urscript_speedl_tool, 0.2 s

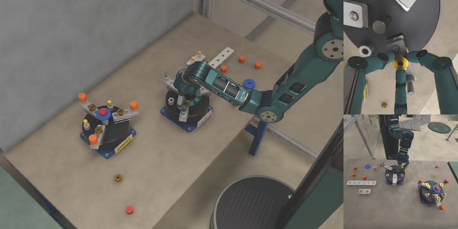R 66 1083 879, 0 100 0, 50 0 -87, 26, tips 0 -21 153, 18 10 153, -20 11 153. Camera 1221, 1 80 60, 100 -1 0

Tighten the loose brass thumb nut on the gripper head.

speedl(in_tool([0.000, 0.000, 0.000, 0.00, 0.00, 0.00]), a=5)
rq_move(239)
set_thumb([0.000, 0.026, -0.015])
set_index([-0.034, -0.021, -0.019])
set_middle([0.034, -0.021, -0.018])
